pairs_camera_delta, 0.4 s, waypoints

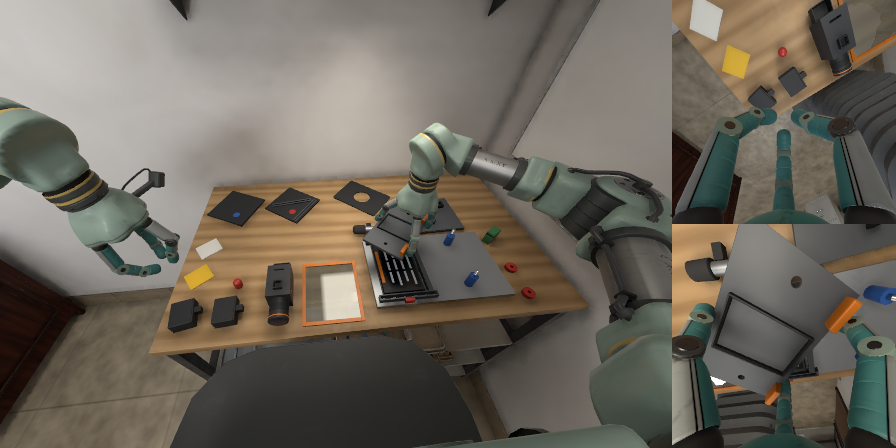R 188 19 645, 0 69 72, 81 42 -41, 130, tips 0 -87 145, 57 34 148, -57 33 148. L -320 64 449, 17 67 72, 98 -19 -6, 20, tips 0 18 147, 16 -9 147, -15 -9 147. Base. Head -6 46. Camera 1365, 0 -69 -72

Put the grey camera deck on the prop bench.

R: position x=-108 y=-13 z=+16 rotation rx=+0.1 ry=+20.9 rz=+21.8 grip=-15 thumb thumb_x=+1 thumb_y=+22 thumb_z=+7 index index_x=-4 index_y=-14 index_z=+1 middle middle_x=+2 middle_y=-13 middle_z=+1 | L: position x=-1 y=+0 z=+0 grip=-1 thumb thumb_x=+0 thumb_y=+0 thumb_z=+0 index index_x=+0 index_y=+0 index_z=+0 middle middle_x=+0 middle_y=+1 middle_z=+0 | base forward=+0 left=+0 turn_left=+0.0 | head pan=+0.0 tilt=-0.1
